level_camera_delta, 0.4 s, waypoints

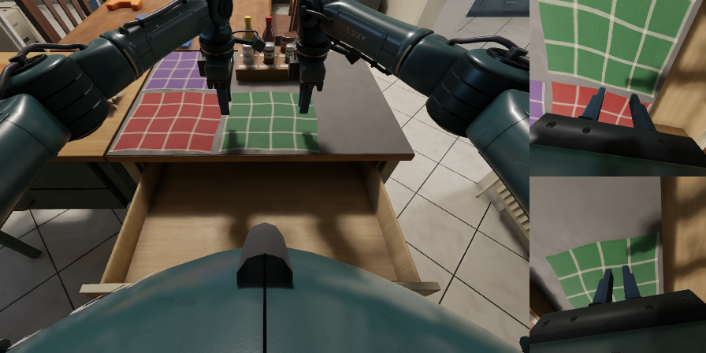R 96 364 509, -1 100 -1, 0 -1 -100, 18. L -95 359 511, 0 100 0, 1 0 -100, 44. Base. Head 0 52. Camera 1182, 0 79 62, 100 0 0

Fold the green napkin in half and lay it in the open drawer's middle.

R500501500 L501500500 B506494500 E500500
